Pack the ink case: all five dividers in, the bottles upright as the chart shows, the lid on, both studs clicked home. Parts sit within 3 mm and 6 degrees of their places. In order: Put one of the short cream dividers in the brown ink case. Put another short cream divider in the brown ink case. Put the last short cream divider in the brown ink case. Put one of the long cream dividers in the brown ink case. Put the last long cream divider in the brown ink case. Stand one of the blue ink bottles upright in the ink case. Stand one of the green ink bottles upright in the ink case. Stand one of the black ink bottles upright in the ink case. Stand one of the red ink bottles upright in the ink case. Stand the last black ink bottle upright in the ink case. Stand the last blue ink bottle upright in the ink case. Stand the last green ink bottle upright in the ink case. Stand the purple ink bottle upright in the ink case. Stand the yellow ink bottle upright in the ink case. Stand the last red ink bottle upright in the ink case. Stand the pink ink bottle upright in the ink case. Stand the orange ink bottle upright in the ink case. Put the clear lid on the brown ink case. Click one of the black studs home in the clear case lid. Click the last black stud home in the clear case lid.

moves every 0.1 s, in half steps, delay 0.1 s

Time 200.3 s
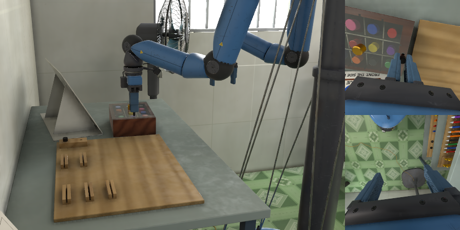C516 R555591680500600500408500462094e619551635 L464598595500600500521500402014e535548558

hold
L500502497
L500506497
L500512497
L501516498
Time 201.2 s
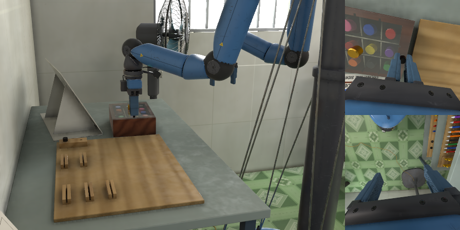C516 R555591680500600500408500462094e619551635 L464601595500600500521500402014e536548558

L498506499
L498512499
L498514499
L500512500
hold
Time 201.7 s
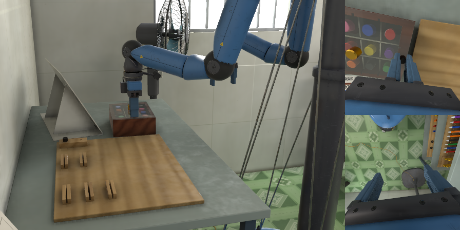C516 R555591680500600500408500462094e619551635 L464603595500600500521500402014e536548558

hold
hold
L498506499
L498502499
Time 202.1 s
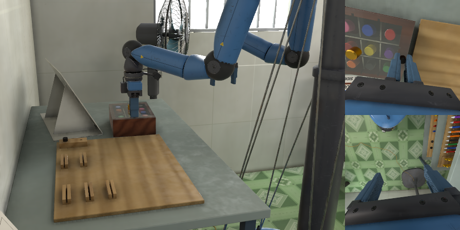C516 R555591680500600500408500462094e619551635 L464603595500600500521500402014e536548558

L498500499
L498496499
hold
hold
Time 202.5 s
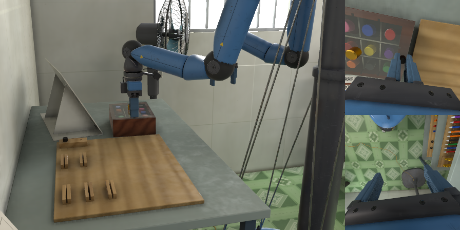C516 R555591680500600500408500462094e619551635 L464603595501600500521500402014e536548558

hold
L498496499500500500514
L498496499500500500510
hold
hold
